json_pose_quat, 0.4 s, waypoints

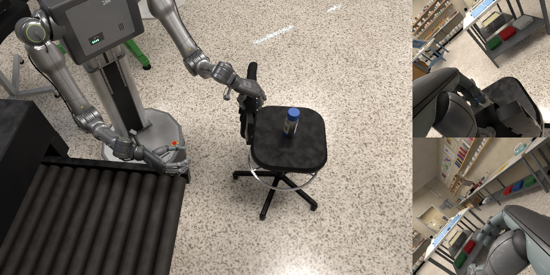R 759 -48 1049, 29 94 -18, 96 -29 0, 44, tips 18 25 148, 25 87 149, 5 87 149, -15 88 145, -33 90 130. L 699 360 976, -1 8 -100, -61 -79 -6, 48, tips 18 -23 148, 25 -88 149, 5 -90 149, -15 -90 145, -33 -92 130. Camera 1396 -335 2145, -48 30 -82, 61 79 -7
{"right": {"position": [0.759, -0.048, 1.049], "rotation": [0.382, -0.616, -0.456, -0.516], "gripper": 0.044, "thumb": [0.018, 0.025, 0.148], "index": [0.025, 0.087, 0.149], "middle": [0.005, 0.087, 0.149], "ring": [-0.015, 0.088, 0.145], "little": [-0.033, 0.090, 0.130]}, "left": {"position": [0.699, 0.360, 0.976], "rotation": [0.036, -0.945, 0.324, 0.020], "gripper": 0.048, "thumb": [0.018, -0.023, 0.148], "index": [0.025, -0.088, 0.149], "middle": [0.005, -0.090, 0.149], "ring": [-0.015, -0.090, 0.145], "little": [-0.033, -0.092, 0.130]}}

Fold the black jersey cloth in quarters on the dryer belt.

{"right": {"middle": [0.005, 0.086, 0.149], "little": [-0.032, 0.090, 0.130]}, "left": {"position": [0.699, 0.360, 0.969], "rotation": [0.037, -0.945, 0.324, 0.018], "gripper": 0.047, "index": [0.025, -0.086, 0.149], "middle": [0.005, -0.088, 0.149], "ring": [-0.015, -0.088, 0.145], "little": [-0.033, -0.091, 0.130]}}
